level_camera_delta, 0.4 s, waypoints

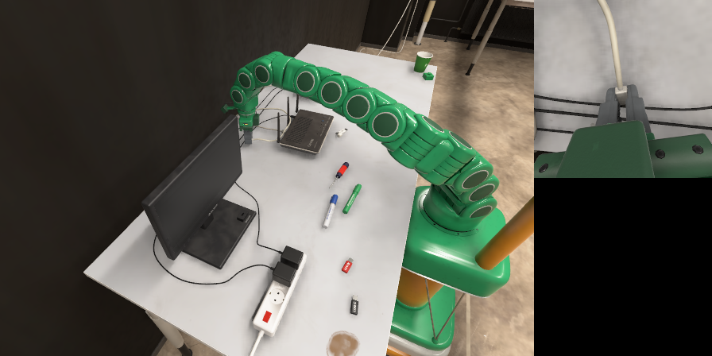R -78 740 945, 1 100 -1, -7 -1 -100, 12. Camera 764, 0 71 70, 100 0 0

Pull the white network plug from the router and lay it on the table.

R503507505501503500488
